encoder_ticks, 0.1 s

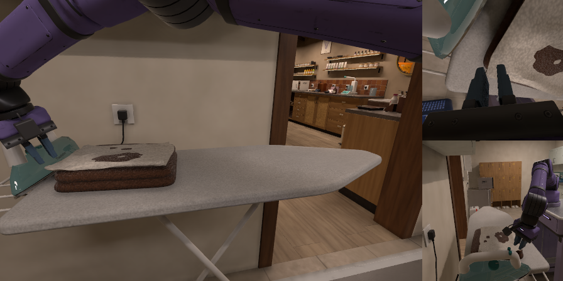R joints -52 70 12 44 -29 75 30, 735 591 972, 18 -24 -95, 57 -76 30, 17. Camera 200 315 1144, 94 -22 -28, -22 -97 1
1453,2839,2181,2548,1723,2905,2386,17

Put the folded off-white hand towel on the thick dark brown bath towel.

1478,2800,2200,2592,1738,2884,2359,17
